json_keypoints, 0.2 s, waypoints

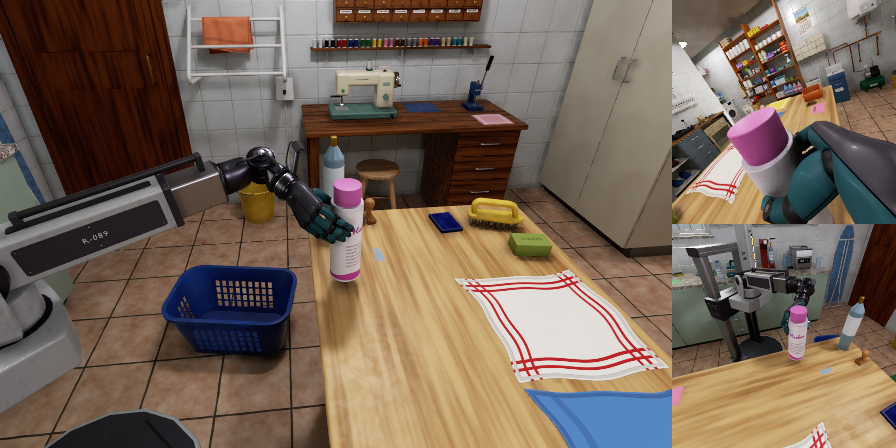R 624 -403 188, 62 -62 -48, -71 -70 -2, 67, tips 16 13 122, 20 97 121, 4 94 123, -13 93 119, -28 92 103. Camera 15 -857 649, 66 52 -53, 62 -78 0
{"arm": {"points": [549.1, -328.2, 245.9, 654.7, -372.2, 189.3, 592.7, -433.0, 187.4], "thumb": [16.1, 13.5, 122.3], "index": [20.3, 96.7, 121.0], "middle": [3.8, 94.0, 122.7], "ring": [-13.2, 92.8, 119.3], "little": [-27.9, 92.3, 102.8]}}

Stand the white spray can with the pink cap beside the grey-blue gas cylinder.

{"arm": {"points": [577.8, -300.2, 243.1, 680.8, -344.5, 187.2, 632.2, -397.4, 185.8], "thumb": [20.4, 53.2, 108.5], "index": [20.4, 79.7, 123.4], "middle": [4.3, 80.5, 122.0], "ring": [-13.2, 87.8, 120.3]}}
